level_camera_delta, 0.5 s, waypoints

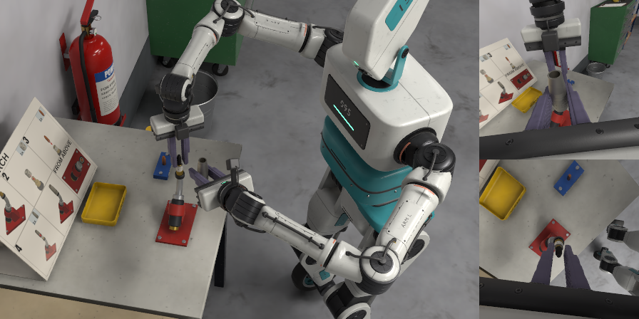R -120 1304 1207, 0 100 0, 92 0 40, 20. L -61 1229 1101, -45 42 79, 87 0 50, 26. Base. Camera 1516, 2 73 68, 100 -3 0

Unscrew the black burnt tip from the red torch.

R500500500500625501500 L500500500500500500474 B500500500
